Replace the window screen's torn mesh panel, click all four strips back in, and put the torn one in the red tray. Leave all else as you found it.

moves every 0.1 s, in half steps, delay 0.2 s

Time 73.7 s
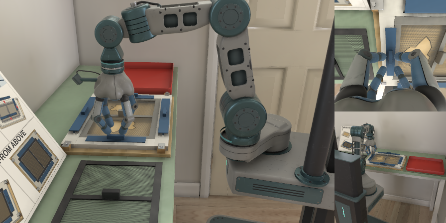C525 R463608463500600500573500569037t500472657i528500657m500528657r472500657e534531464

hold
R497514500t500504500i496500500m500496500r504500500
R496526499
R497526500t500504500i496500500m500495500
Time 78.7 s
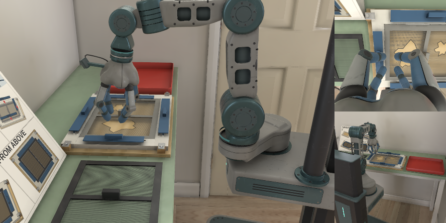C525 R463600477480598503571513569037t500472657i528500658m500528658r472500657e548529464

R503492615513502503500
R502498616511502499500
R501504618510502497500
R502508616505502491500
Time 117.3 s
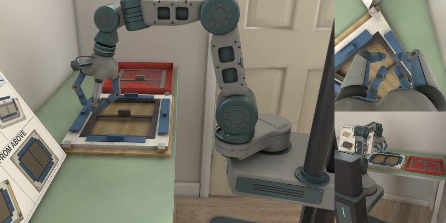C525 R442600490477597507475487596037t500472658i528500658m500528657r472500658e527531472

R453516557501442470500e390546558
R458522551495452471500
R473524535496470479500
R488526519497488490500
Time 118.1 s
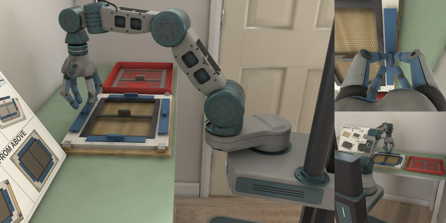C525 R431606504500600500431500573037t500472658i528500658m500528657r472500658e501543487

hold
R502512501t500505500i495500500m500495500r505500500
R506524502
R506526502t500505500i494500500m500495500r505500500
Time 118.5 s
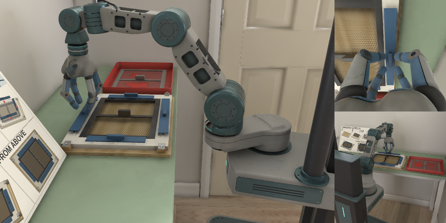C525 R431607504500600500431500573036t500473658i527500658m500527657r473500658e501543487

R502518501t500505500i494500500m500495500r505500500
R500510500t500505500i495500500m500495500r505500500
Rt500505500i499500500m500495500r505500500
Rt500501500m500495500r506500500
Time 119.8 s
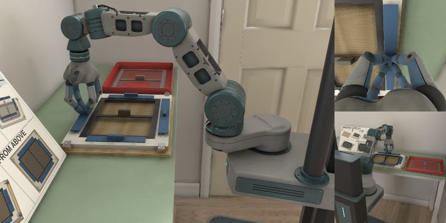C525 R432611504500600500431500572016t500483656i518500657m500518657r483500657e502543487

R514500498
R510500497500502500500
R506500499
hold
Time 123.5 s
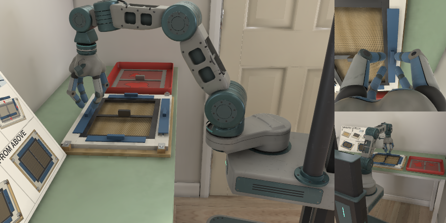C525 R439603504491600503432492573038t500472657i529500658m500529658r471500658e518534481

R625486494509500517500
R623496496506500502500
R624502498501502488500e579504448
R621510499494502475500
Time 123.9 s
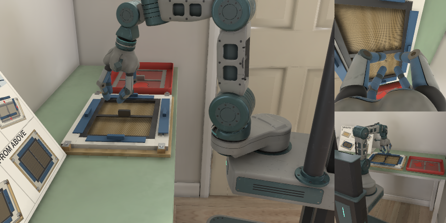C525 R460599503474596508434476571038t500472657i528500658m500528658r472500658e544529471

R615516499490500467500
R597520503489500466500
R577522500488500470500
R546524500491500480500
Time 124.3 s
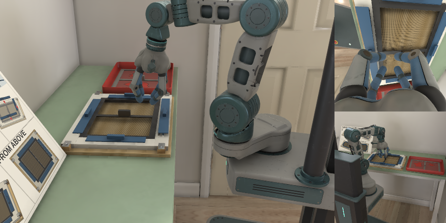C525 R488601503488599505432488572038t500472657i528500658m500528658r472500658e557530461

R520524501
R504516501
R503506500500500497500
hold
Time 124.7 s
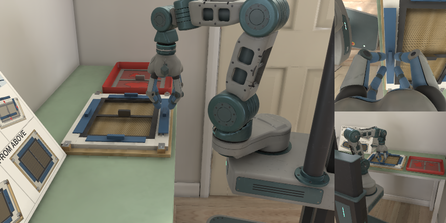C525 R497606502499600500431499572038t500472657i528500658m500528658r472500658e556530462

hold
hold
R498512499t500505500i494500500m500494500r506500500
R500524497500498500500
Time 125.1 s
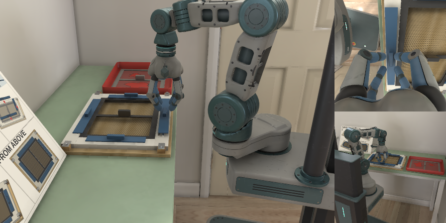C525 R497606502500600500431500572038t500472657i528500658m500528658r472500658e556530462

R501526498t500505500m500494500
R500520500t500505500i494500500m500494500r506500500
Rt500505500i494500500m500494500r506500500
Rt500505500i494500500m500494500r506500500
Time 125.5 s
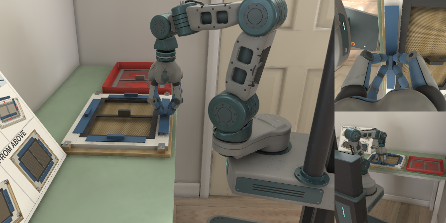C525 R497611502500600500430500572027t500477657i522500658m500523658r478500658e555530462

Rt500501500i498500499m500497499r502500499
Rt500508495i486500492m500486492r514500492
Rt500516490i474500484m500474484r526500484
Rt500521488i468500479m500468479r532500479
Rt500519489
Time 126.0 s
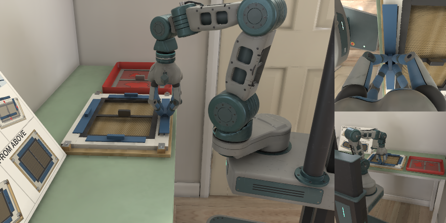C525 R497611502500600500430500572018t500481657i518500657m500518657r482500657e555530462

Ri470500481
R500496500t500518490
R500494500
R494494501
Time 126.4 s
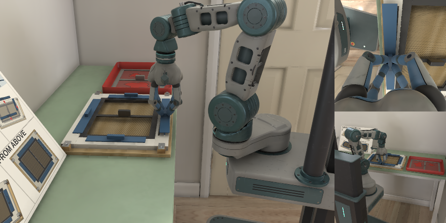C525 R497611502500600500430500572016t500482656i517500657m500517657r483500657e555530462

R486498502500502500500
R484500500
R489502501500502500500
hold
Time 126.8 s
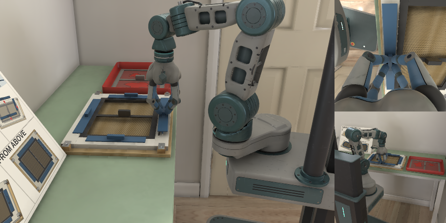C525 R495611502500600500431500572016t500482656i517500657m500517657r483500657e554530464

hold
hold
R497500500502502501500
R494502501
R496506499502502501500
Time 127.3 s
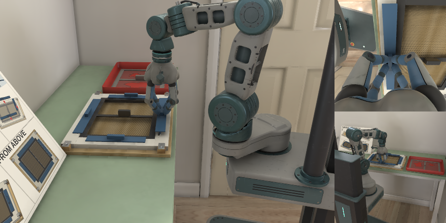C525 R494611502500600500431500573016t500482656i517500657m500517657r483500657e553530464

R498508499
R500510500
R500510500
R500510500
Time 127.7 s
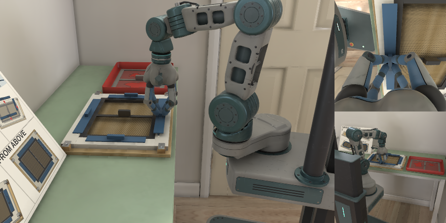C525 R494612502499600501432498574016t500482656i517500657m500517657r483500657e553530464

R500510500
hold
hold
R500502500
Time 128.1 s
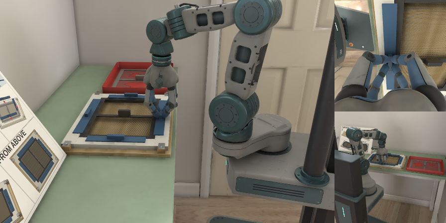C525 R494613502499600501432498574016t500482656i517500657m500517657r483500657e553530464

R500498500
R500496500
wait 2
R500498500t500509496i484500492m500484492r516500492
Rt500501500i501500500m500501500r501500500
Rt500498500i502500500m500502500r498500500
R500498500t500496500i504500500m500504500r496500500
R499486502t500489500i511500500m500511500r489500500
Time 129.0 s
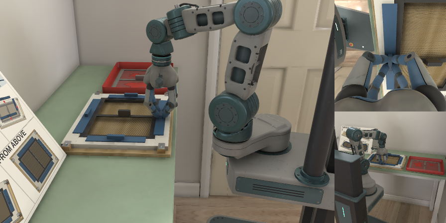C525 R494613502499600501432498574020t500481657i519500657m500520658r481500657e553530464

R500468500t500477500i523500499m500522499r477500499
R502448501502502501500t500482501i519500500m500519500r481500500
R503434500502504504500t500491501i511500500m500511500r489500500
R506418499507508513500m500503500
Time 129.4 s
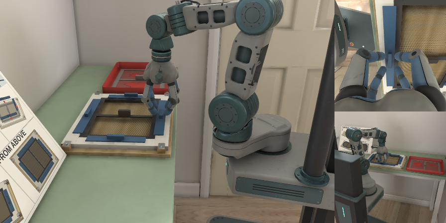C525 R494607502498600502433498574057t500461657i537500657m500537657r463500657e555530463

R508406499511514521500
R511408496513518526500
R508420499511516524500e538516461
R506442499509512517500e524510473
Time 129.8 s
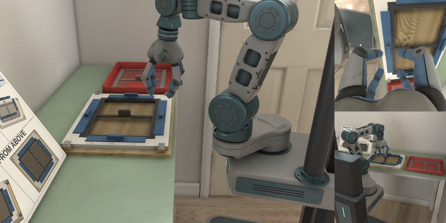C525 R495588502485598510441483579060t500460658i540500657m500540657r460500657e564533457

R504464501505508509500
R503484500
hold
R500500500500500500500
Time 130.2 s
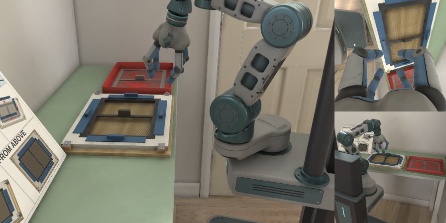C525 R496579502477596515448475581060t500460658i540500657m500540657r460500657e568535453

hold
hold
hold
hold
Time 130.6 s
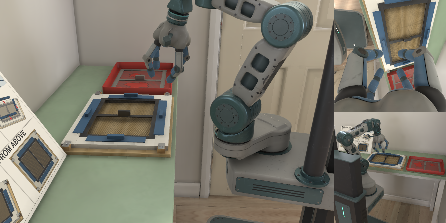C525 R496579502477596515448475581060t500460658i540500657m500540657r460500657e568535453

hold
hold
hold
hold
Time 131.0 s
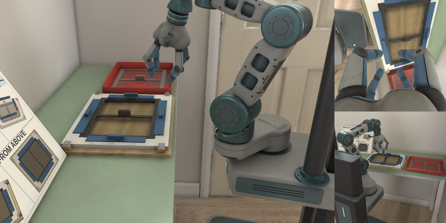C525 R496579502477596515448475581060t500460658i540500657m500540657r460500657e568535453

done
